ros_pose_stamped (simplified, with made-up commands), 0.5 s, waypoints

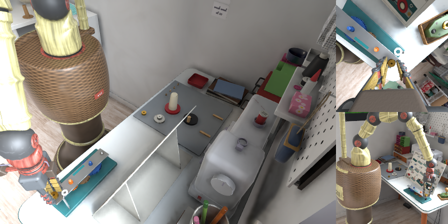R 398 -447 830, 1 0 -100, 64 -77 0, 29. Base. Camera 821 -559 1542, -29 64 -71, 87 49 8
pose: {position: {x: 0.3984, y: -0.4466, z: 0.8297}, orientation: {x: 0.940, y: 0.340, z: 0.002, w: 0.001}}
gripper: {position: 0.0295}
base: {forward: 0.0000, left: 0.0000, turn_left: 0.000}

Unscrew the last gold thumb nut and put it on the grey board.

pose: {position: {x: 0.3981, y: -0.4467, z: 0.8294}, orientation: {x: 0.999, y: -0.051, z: 0.001, w: 0.001}}
gripper: {position: 0.0165}
base: {forward: 0.0003, left: 0.0000, turn_left: 0.000}
